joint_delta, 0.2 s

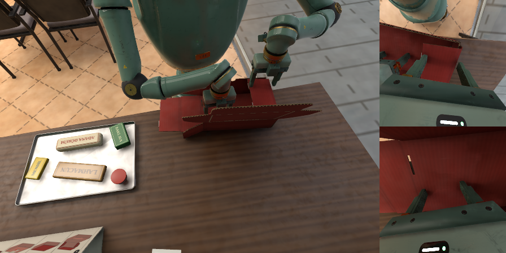R joints 38 10 -69 104 81 -130 130, 324 0 815, 1 0 -100, 14 99 0, 81. L joints 41 43 -56 133 108 -137 108, 317 178 910, 0 0 -100, 29 96 0, 74. Torso joints 357. Base. Camera 730 -213 1482, -49 11 -86, 31 95 -5

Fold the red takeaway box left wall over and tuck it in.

R492502499493484516480499 L491509510496492506481510 B500500500
